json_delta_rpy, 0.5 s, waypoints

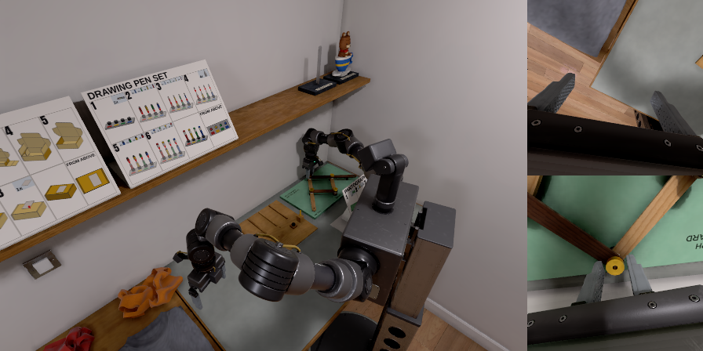R 544 -627 63, 0 0 -100, 20 98 0, 33. L 447 448 360, 0 0 -100, 0 -100 0, 110. Base. Camera 7 826 1201, 42 -69 -59, -87 -49 -4

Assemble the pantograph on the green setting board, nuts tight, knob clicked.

{"right": {"position": {"x": -0.1, "y": 0.1, "z": 0.3}, "rotation": {"roll": 0.1, "pitch": 0.0, "yaw": 57.7}}, "left": {"position": {"x": -0.1, "y": 0.2, "z": 0.2}, "rotation": {"roll": 0.0, "pitch": -0.1, "yaw": 0.0}}, "base": {"forward": -0.2, "left": 0.0, "turn_left": 0.0}}
